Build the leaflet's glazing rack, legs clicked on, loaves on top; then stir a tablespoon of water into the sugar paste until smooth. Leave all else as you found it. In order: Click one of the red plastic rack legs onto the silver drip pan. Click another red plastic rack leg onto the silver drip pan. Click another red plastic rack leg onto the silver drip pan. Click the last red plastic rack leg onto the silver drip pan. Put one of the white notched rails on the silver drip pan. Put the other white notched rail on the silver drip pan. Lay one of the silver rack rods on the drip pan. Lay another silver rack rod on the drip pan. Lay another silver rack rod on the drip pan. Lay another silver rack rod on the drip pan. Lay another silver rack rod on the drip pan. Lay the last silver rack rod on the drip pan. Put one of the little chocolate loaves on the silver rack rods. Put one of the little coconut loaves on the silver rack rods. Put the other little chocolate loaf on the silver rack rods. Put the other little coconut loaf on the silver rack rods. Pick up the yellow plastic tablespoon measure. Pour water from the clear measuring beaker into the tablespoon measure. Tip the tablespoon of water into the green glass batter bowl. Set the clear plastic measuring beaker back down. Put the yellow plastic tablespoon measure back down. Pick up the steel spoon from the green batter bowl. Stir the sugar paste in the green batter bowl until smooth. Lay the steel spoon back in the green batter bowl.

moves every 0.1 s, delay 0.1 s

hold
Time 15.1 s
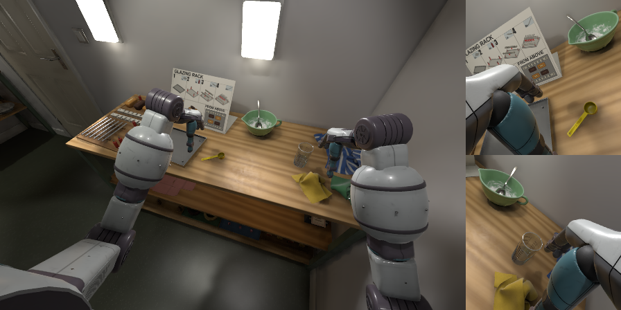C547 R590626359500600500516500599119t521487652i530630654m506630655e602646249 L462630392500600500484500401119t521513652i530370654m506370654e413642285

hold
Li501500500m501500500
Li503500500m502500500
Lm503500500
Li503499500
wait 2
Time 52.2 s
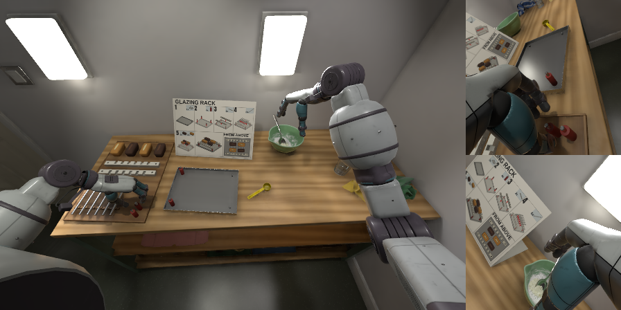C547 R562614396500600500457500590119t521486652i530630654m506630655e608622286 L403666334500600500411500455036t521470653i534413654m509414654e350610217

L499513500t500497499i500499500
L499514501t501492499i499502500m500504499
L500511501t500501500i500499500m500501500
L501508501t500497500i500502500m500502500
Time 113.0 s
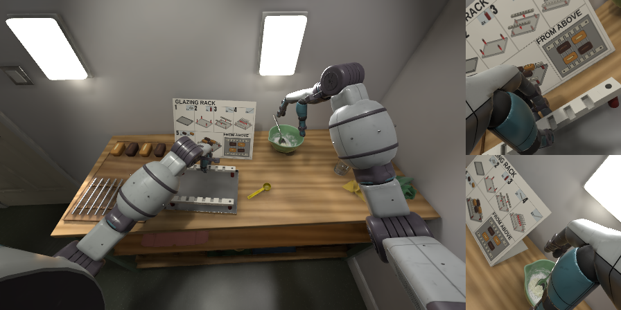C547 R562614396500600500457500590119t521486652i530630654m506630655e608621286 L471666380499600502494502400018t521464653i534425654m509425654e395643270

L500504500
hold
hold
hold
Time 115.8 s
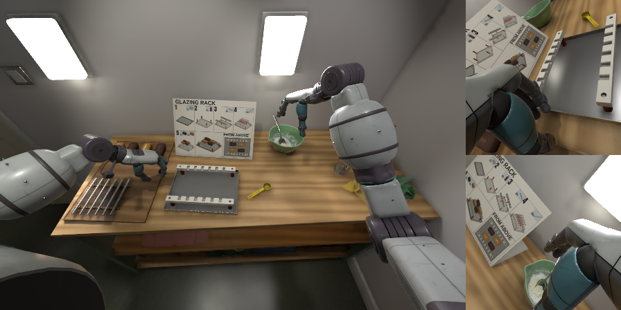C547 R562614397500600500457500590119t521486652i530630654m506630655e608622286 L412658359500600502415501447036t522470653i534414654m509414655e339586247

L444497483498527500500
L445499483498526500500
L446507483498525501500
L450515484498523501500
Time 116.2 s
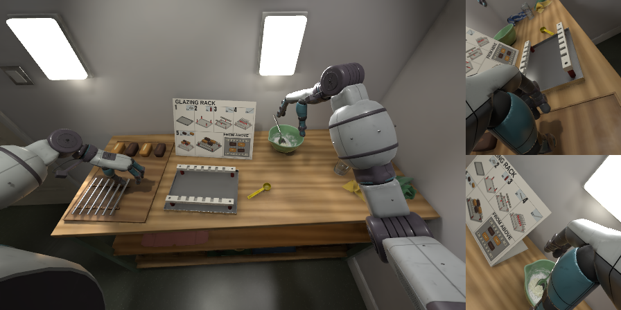C547 R562614397500600500457500590119t521486652i530630654m506630655e608622286 L392657353501600502402501478036t522470653i534414654m509414655e337583245

L466523489498516501500
L484526495499508501500
L495522498e503507505
L498512500
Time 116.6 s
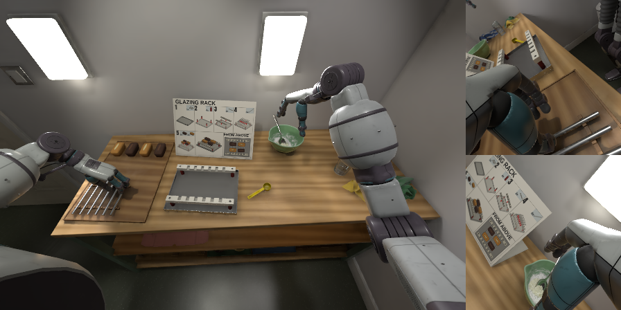C547 R562614397500600500457500590119t521486652i530630654m506630655e608622286 L378666348501600501400501502036t522470653i534414654m509414655e339586246

L499504500
hold
hold
hold
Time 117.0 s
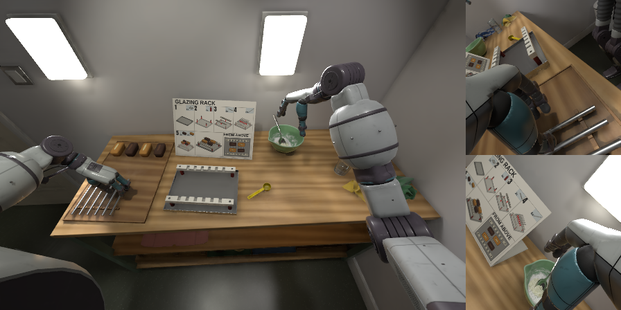C547 R562613396500600500457500590119t521486652i530630654m506630655e608621286 L377668348500600500400500502036t522470653i534414654m509414655e339586246

L500509499t500498500i500501500m500502500
L501517499t500494500i500505500m500505500
L501521498m500505500
L499518499t500495500i500505500m500505500
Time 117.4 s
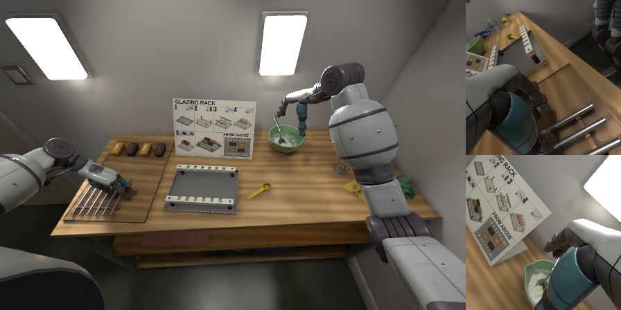C547 R562614396500600500457500590119t521486652i530630654m506630655e608622286 L378672347500600500400500502030t522467653i534417655m509417655e340590246

L499513500t500499500i500502500m500501500
L500510501t500498500i499503500m500503499
L499506501t500491497i499506498m500507497
Lt501484495i499510497m499511496
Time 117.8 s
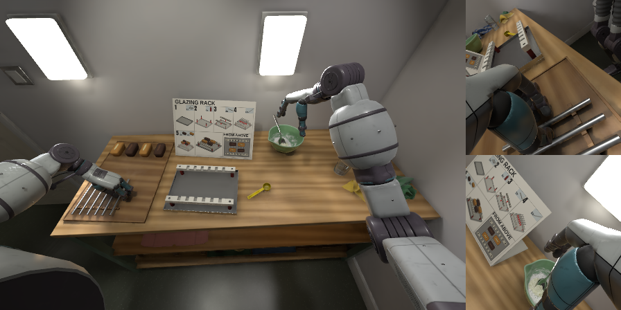C547 R562614396500600500457500590119t521486652i530630654m506630655e608621286 L378677348500600500400500502018t522459652i533421654m509421654e341592247

Lt501483494i499510497m499509497
Lt501487496
Lt501492497i500503499m500504499
Lt501488496i499505499m500506498
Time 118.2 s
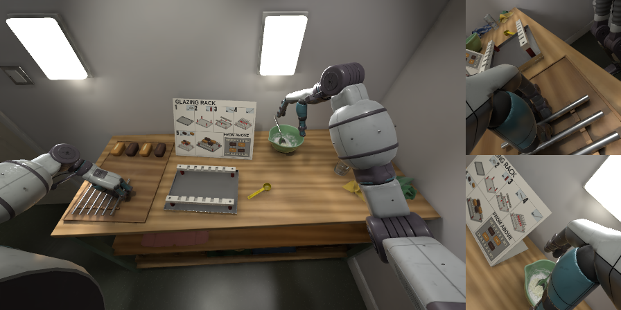C547 R562614396500600500457500590119t521486652i530630654m506630655e608622286 L377677348500600500400500502005t522453651i533427653m508427652e341592247

hold
Lt501486496i499505499m500506498
L501499500i499506498m500506498
L502488500t502485495
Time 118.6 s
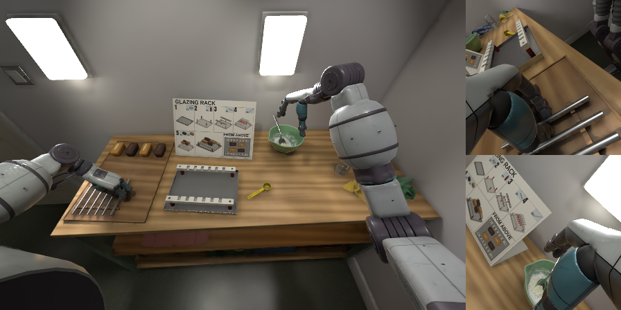C547 R562614396500600500457500590119t521486652i530630654m506630655e608622286 L377677347500600500400500502005t522453651i533428653m509428652e341592247

L504474501m499507497
L510457502t502484494i499507498m499508497
L519452502e491474503
L534464505499501500500e496484509
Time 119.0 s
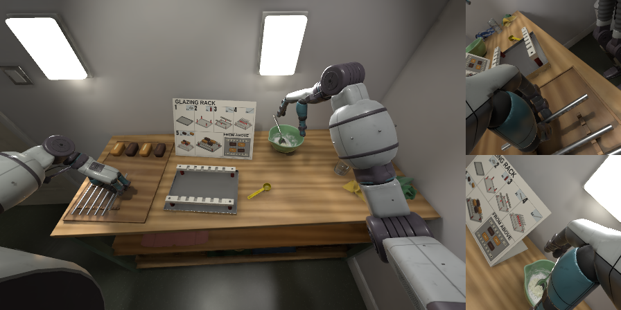C547 R562613396500600500457500590119t521486652i530630654m506630655e608621286 L382662348500600501400500502005t522453651i533427653m508428653e338584247

L547482508
L555496510
L558500510500501499500
L558500509
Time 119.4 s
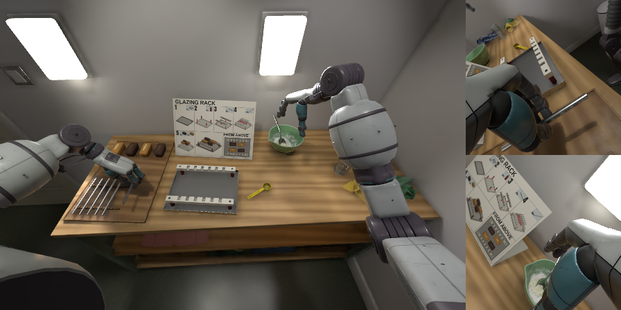C547 R562614396500600500457500590119t521486652i530630654m506630655e608621286 L403658352499600499400499503005t522453651i533427653m508428653e341589253

L556500508
L557498508501501500500
L558497509
L558497510500501499500
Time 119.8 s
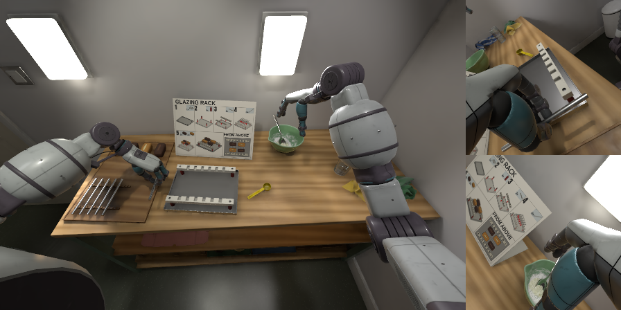C547 R562614396500600500457500590119t521486652i530630654m506630655e608621287 L427657356499600500400499505005t522453651i533427653m508428653e350601263

L555499511t501485495i499508498
L545501509
L533502506
L518503503
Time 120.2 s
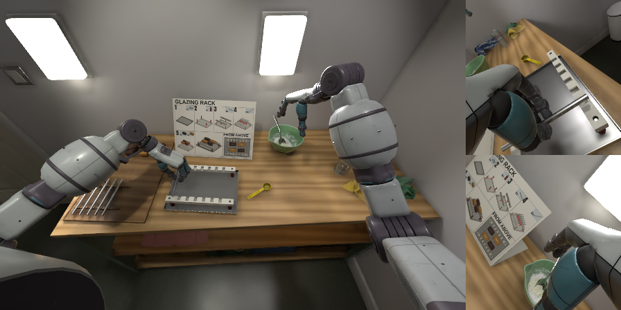C547 R562614396500600500457500590119t521486652i530630654m506630655e608621286 L444657359500600499400500505005t522453651i533428654m508428653e358609271

L507504501t501484494i499509497m500508497
L501503500
hold
hold
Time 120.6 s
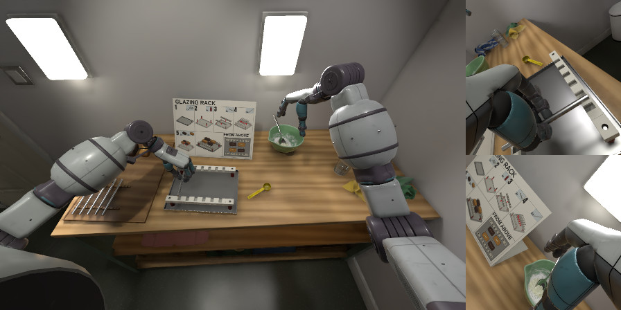C547 R562614396500600500457500590119t521486652i530630654m506630655e608621286 L448659360500600499400500505005t522453652i533428654m509428653e361612273

L500500501501501500500
hold
L500500500500500500500
hold
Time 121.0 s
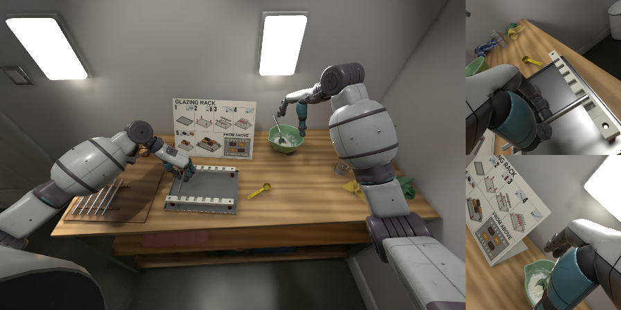C547 R562614396500600500457500590119t521486652i530630654m506630655e608621286 L448659360500600500400500506005t522453652i533428654m509428653e361612273

hold
L500504500503500500500
L501508500506501500500
L501510499507501500500
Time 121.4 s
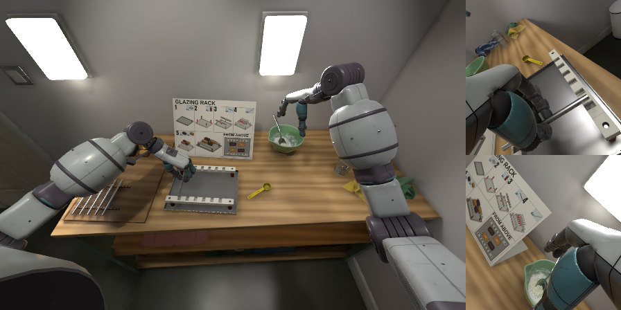C547 R562614396500600500457500590119t521486652i530630654m506630655e608621286 L448660360500600503400500506005t522453652i533428654m509428653e361612272

L500509499506501499500
L500510500504501499500
L500510499
L500507497
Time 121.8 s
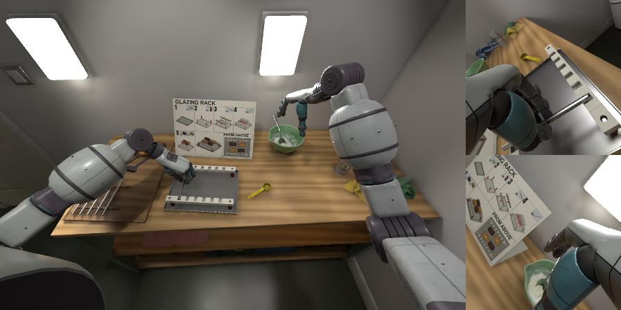C547 R562614396500600500457500590119t521486652i530630654m506630655e608622286 L448665360501600510400500507005t522453652i533428654m509428653e360613269

L500503495
L500503496497500501500
L499504499494500501500
L500505502493500500500
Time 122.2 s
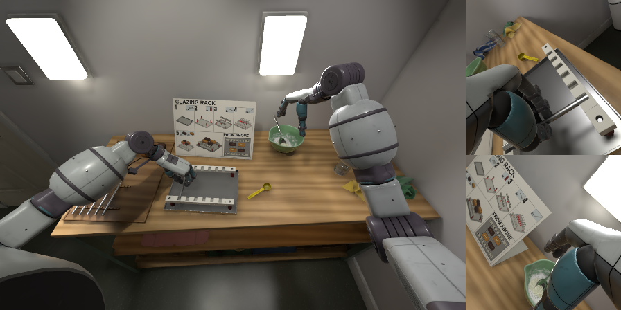C547 R562614396500600500457500590119t521486652i530630654m506630655e608621286 L448666359500600506400500507005t522453651i533428654m509428653e361614270

L502504502494500500500
L502502501496500500500
hold
hold
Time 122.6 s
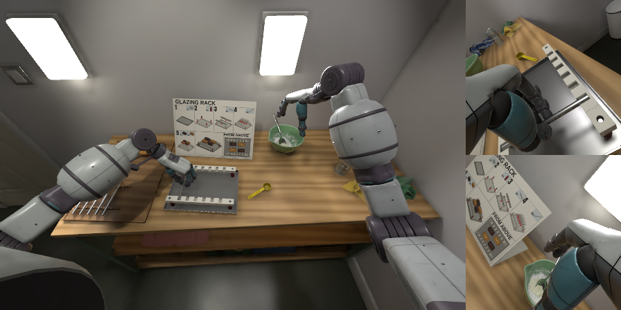C547 R562614396500600500457500590119t521486652i530630654m506630655e608621286 L448667359500600500400500507005t522454652i533429654m509429653e363615272

hold
L500501500t500491497i500504498m500504498
Lt500499500i500500501m500500501
Lt500501500i500499500m500499500
hold
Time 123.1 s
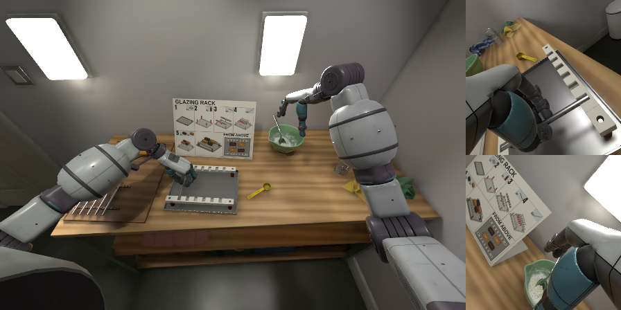C547 R562614396500600500457500590119t521486652i530630654m506630655e608622286 L448667359500600500400500507007t522455652i533428654m509428654e363615272

Lt500500499i500499499m500499499
Lt500501500i500498500m500498500
Li500498500m500498500
Lt500501500
hold
Lt500501500i500499500m500499500
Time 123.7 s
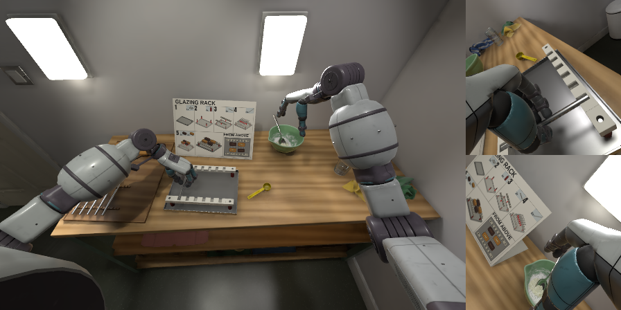C547 R562614396500600500457500590119t521486652i530630654m506630655e608621286 L448667359500600500400500507011t522457652i533425654m509426653e363615272

Lt500503501i500498501m500498501
Lt500503501m500498501
Lt500503501m500498501
Lt500502501
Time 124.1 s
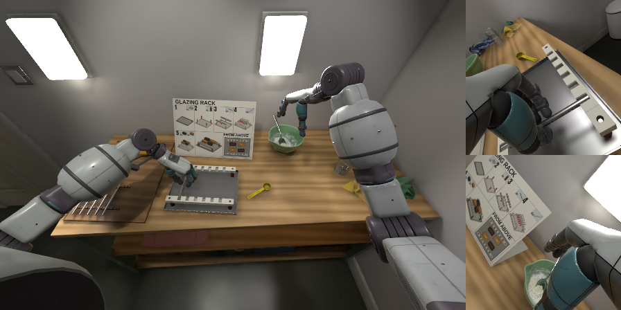C547 R562614396500600500457500590119t521486652i530630654m506630655e608621286 L448667359500600500400500507016t522459653i533423655m509424654e363615272

L500493500i500499500
L499480500t500501500
L485473499
L464477496500499501500
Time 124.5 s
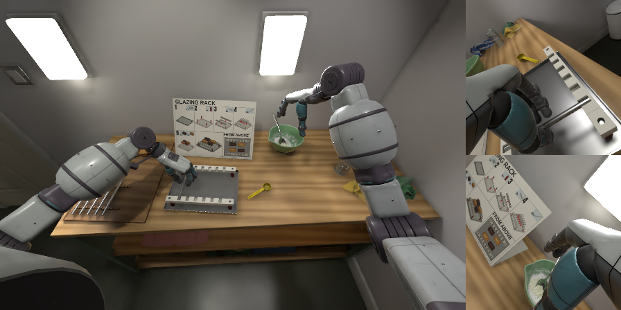C547 R562614396500600500457500590119t521486652i530630654m506630655e608621286 L448664359500600500400500507018t521461653i533423655m509423654e362614272

L446487492
L437494490499499500500
L434499489499499499500
L434499490
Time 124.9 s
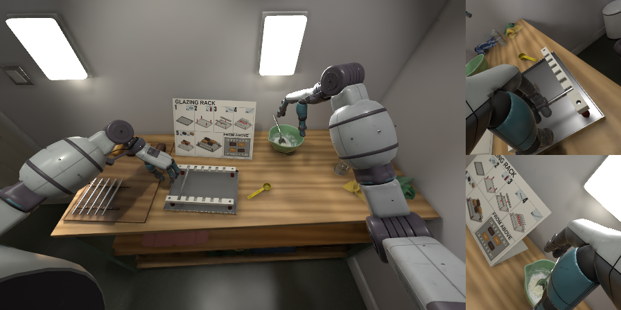C547 R562614396500600500457500590119t521486652i530630654m506630655e608622286 L425657356500600500400500506018t521461653i533422655m509423654e348598261

L435499490500498500500
L436499490
L436501491499499501500
L436502491499499501500
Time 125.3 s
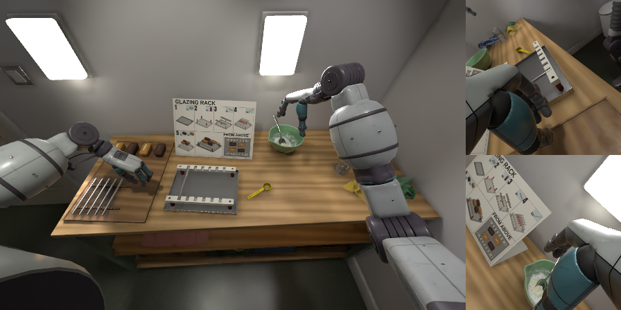C547 R562614396500600500457500590119t521486652i530630654m506630655e608622286 L398656351501600501400501504018t521461653i533422655m509423654e339584251

L438506492
L441512493500499501500
L454519496
L475525498e503509501
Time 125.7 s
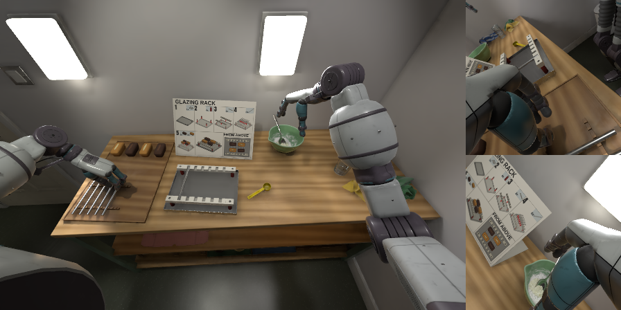C547 R562614396500600500457500590119t521486652i530630654m506630655e608622286 L373660348501600501400501502018t521461653i533422655m509423654e337581246

L492523500e504510504
L500516501e503507503
L501508501
L501503500
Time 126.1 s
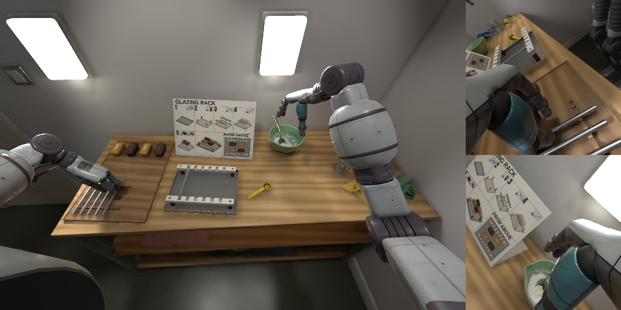C547 R562614397500600500457500590119t521486652i530630654m506630655e608621286 L369667348501600500400501502018t521461653i533422655m509423654e338584247

hold
hold
hold
L501507498
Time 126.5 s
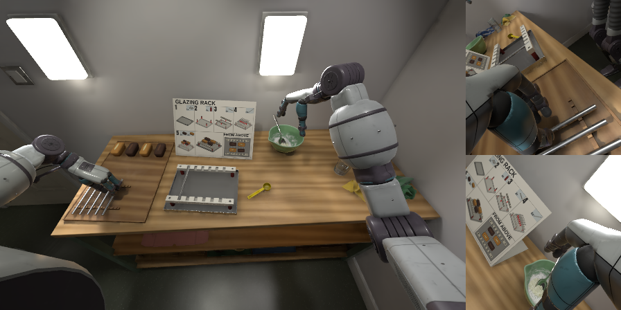C547 R562614397500600500457500590119t521486652i530630654m506630655e608621287 L369668348500600500400500502018t521461653i533422655m509423654e338584247

L501515496
L501519496
L500518498
L500514499
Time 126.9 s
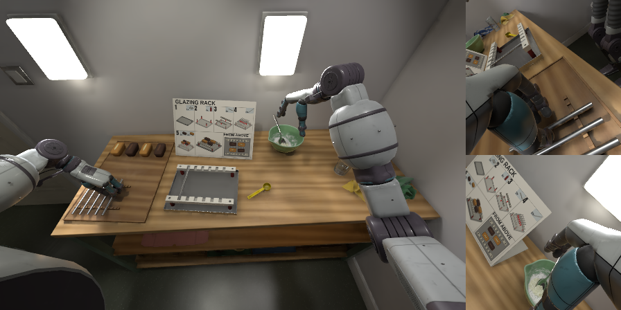C547 R562614397500600500457500590119t521486652i530630654m506630655e608621286 L370674347500600500400500502018t521461653i533422655m509423654e339588247

L501510500
hold
L500503500t500503501
Lt500504501i501500500
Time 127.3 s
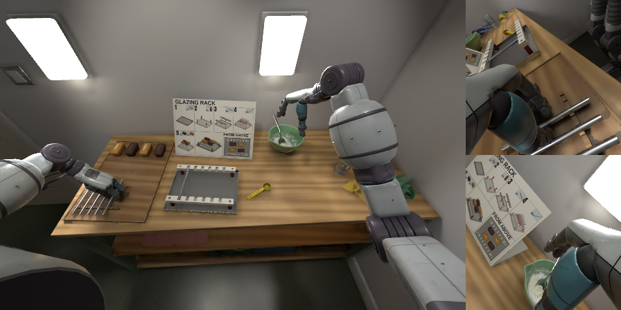C547 R562614397500600500457500590119t521486652i530630654m506630655e608621286 L370677347500600500400500502016t522459652i533422655m509423654e340590247

hold
Lt500502501i500502500m500501500
Lt500498501i500505500m500505500
Lt500497501
Lt500496500i500506500m500505500
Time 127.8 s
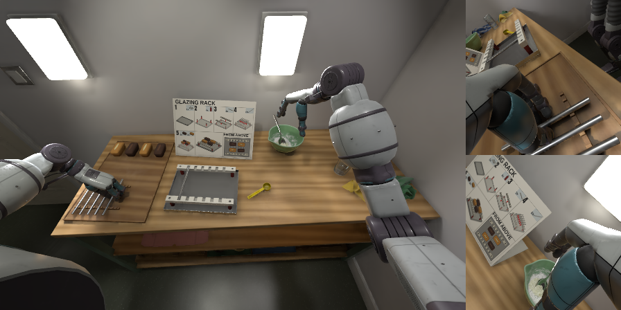C547 R562614397500600500457500590119t521486652i530630654m506630655e608622286 L370677347500600500400500502013t522458653i534425655m509426654e340590247

Lt500495500i500505500m500505500
Lt500495500i500505500m500505500
L500500500t500495498i499502499m500501499
L499489500t501487495i498505497m499504497
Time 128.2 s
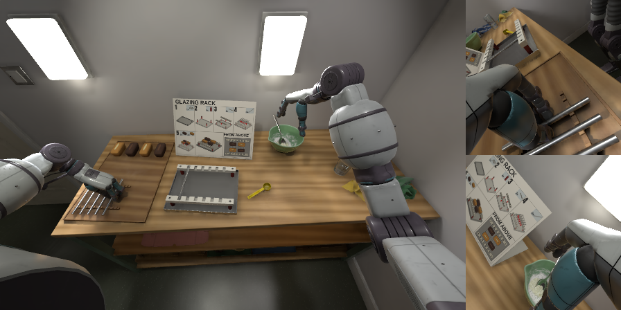C547 R562614397500600500457500590119t521486652i530630654m506630655e608622287 L370677347500600500400500502007t522457654i534429655m509429655e340590247

L500475500t502479492i498509496m499508495
L508458503t502478492i498510496m499510495e490473500
L520453504i498511496e491472503
L538463507t502480493e496484508
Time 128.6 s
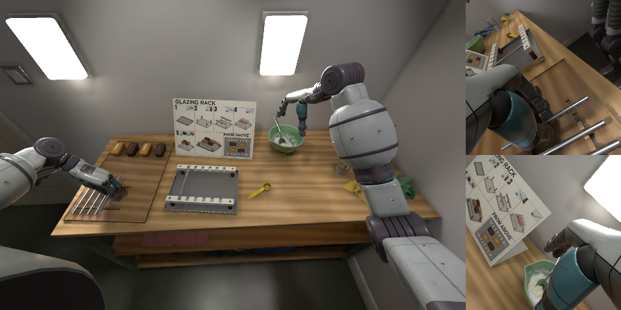C547 R562613396500600500457500590119t521486652i530630654m506630655e608622286 L372665348500600500400500502004t521454653i533430654m509429654e337580246

L552480508499501500500e503502512
L558494507e507514514
L558497509
L559500508
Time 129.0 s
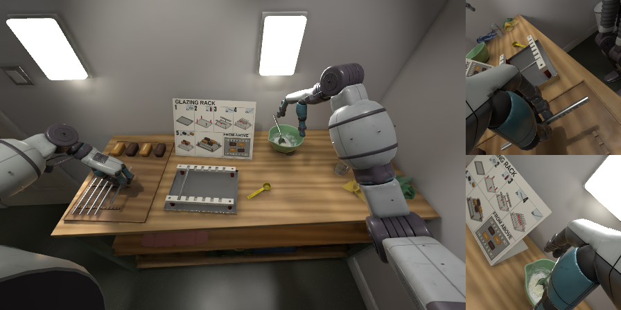C547 R562614397500600500457500590119t521486652i530630654m506630655e608621286 L392657351499600499400499503004t521454653i533430654m509429654e339583252

L562501509
L562500509501501499500
L561501508
L562501508
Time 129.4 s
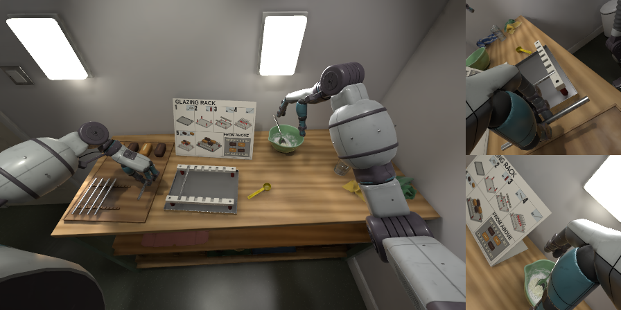C547 R562614396500600500457500590119t521486652i530630654m506630655e608621287 L415657354499600499400499504004t521454653i533430654m509429654e345594259

L563501509500501499500
L564501509
L561502508
L549502505
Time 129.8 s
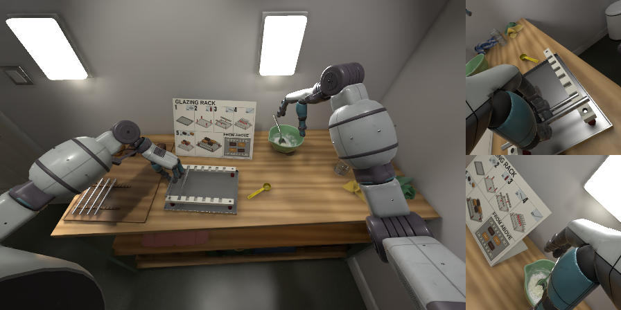C547 R562614396500600500457500590119t521486652i530630654m506630655e608621286 L444658358499600499400500505004t521454653i533430654m509429654e360610273

L535502502
L518503500
L506504499
L500503500
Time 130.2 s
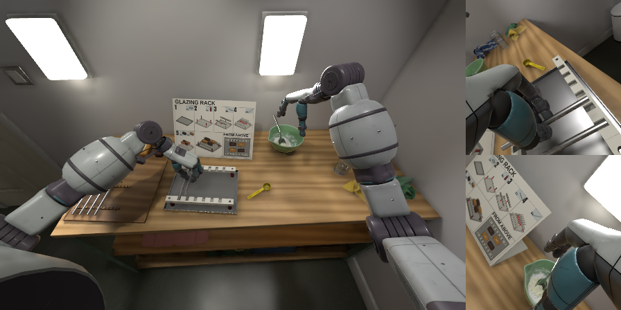C547 R562614396500600500457500590119t521486652i530630654m506630655e608621286 L457659359499600500400499505004t521454653i533430654m509429654e365615276

hold
hold
hold
L500503499503501500500
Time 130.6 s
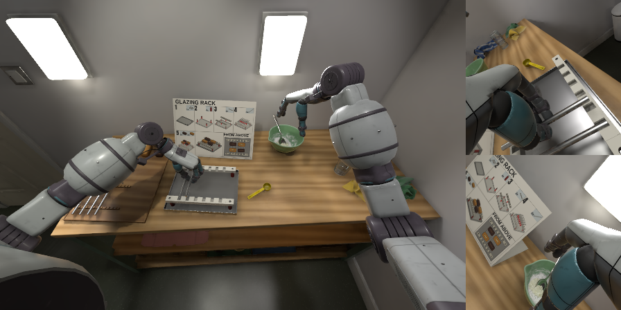C547 R562614396500600500457500590119t521486652i530630654m506630655e608621286 L457659359500600500400500505004t521454653i533430654m509429654e365615276

L500506499506500499500
L500508499507500499500
L499509499507500500500
L500509499
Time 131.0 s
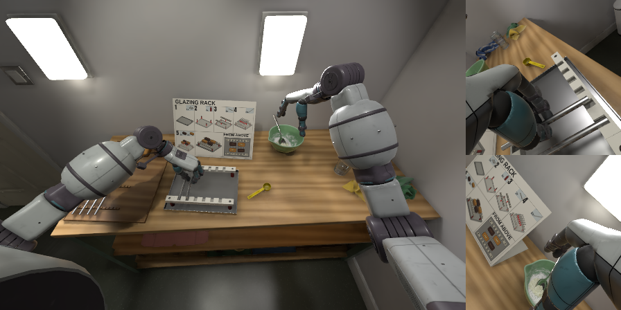C547 R562614396500600500457500590119t521486652i530630654m506630655e608622286 L457662359501600506400500505004t521454653i533430654m509429654e364615273

L500510499
L500507498
L500504495
L500503496498500500500
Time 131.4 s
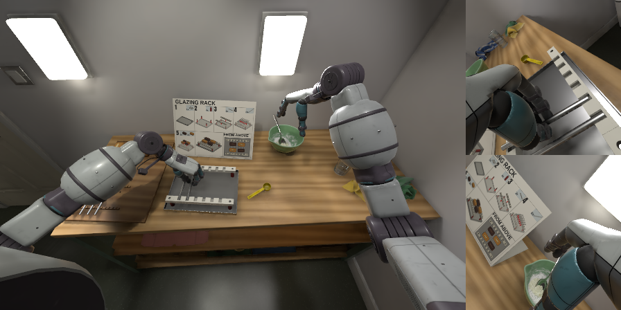C547 R562614396500600500457500590119t521486652i530630654m506630655e608621286 L457665359500600510400500505004t521454653i533430654m509429654e363616271

L500504498495500500500
L501504501493500500500
L501504501493500500500
hold
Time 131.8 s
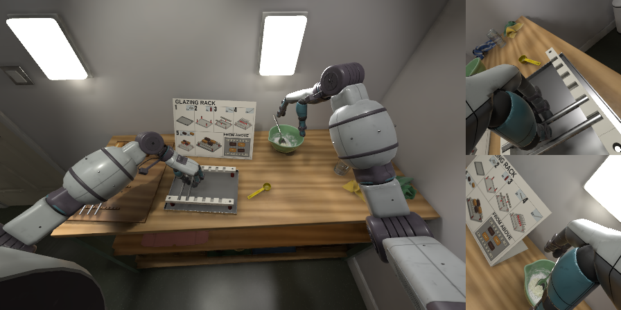C547 R562614396500600500457500590119t521486652i530630654m506630655e608621286 L457667358500600504400500505004t521454653i533430654m509429654e364617272

L500500500
hold
hold
Lt502485495i499507498m499507497
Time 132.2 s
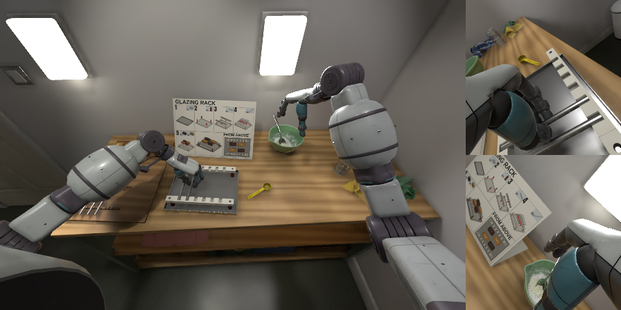C547 R562614396500600500457500590119t521486652i530630654m506630655e608621286 L457667358500600501400500505005t521455653i533430654m509429654e365617274

Lt501495498i500502499m500503499
Lt500501500i500499500m500499500
hold
Li500499500m500499500
Lt500500499i500499500m500499500
Lt500502500i500497500m500497500
Lt500505500i500495500m500495500
